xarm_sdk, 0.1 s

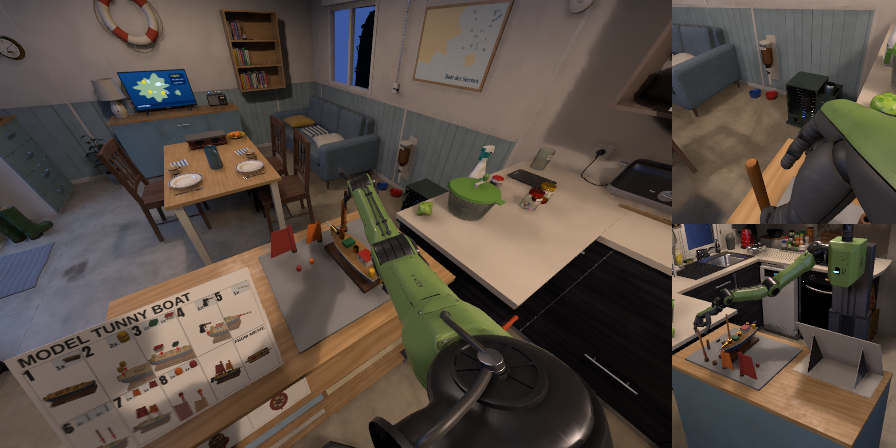R 725 -530 192, 58 12 -81, 18 -98 -2, 26, tips 15 18 124, 15 75 125, 6 43 74, -10 40 66. Base. Head -34 40. Camera 121 -48 703, 63 -43 -64, -56 -83 0
arm.set_servo_cartesian([725.3, -529.6, 191.9, -178.4, -36.1, 9.4])
arm.set_gripper_position(230)
arm.move_thumb(15.1, 18.3, 124.4)
arm.move_index(15.2, 75.3, 125.4)
arm.move_middle(6.5, 43.3, 73.8)
arm.move_ring(-9.7, 39.8, 65.8)
base.move(0.0, 0.0, 0.0)
head.move(-34.2, 40.1)

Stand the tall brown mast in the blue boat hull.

arm.set_servo_cartesian([735.9, -528.3, 181.7, -178.3, -36.1, 10.9])
arm.set_gripper_position(231)
arm.move_thumb(15.1, 18.9, 124.3)
arm.move_index(15.2, 75.4, 125.3)
arm.move_middle(6.4, 43.3, 73.5)
arm.move_ring(-9.7, 39.7, 65.8)
